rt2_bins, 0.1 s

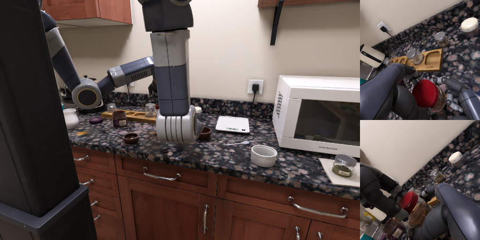R 499 2 108, 9 99 -9, 100 -9 0, 59, tips 15 8 125, 24 81 126, 6 83 126, -10 40 66, -21 39 59. L 497 7 154, 0 1 -100, -79 -61 -1, 57, tips 15 -9 125, 24 -82 125, 6 -81 125, -10 -42 56, -22 -42 51. Base. Camera -318 -388 409, 88 32 -35, 34 -94 -1

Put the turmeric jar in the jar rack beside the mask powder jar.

0 128 128 128 128 128 128 144 129 139 124 128 122 127 128 123 127 128 128 127 129 128 127 128 128 128 128 128 128 143 128 128 128 128 128 128 128 128 128 128 128 128 128 128 128 128 128 128
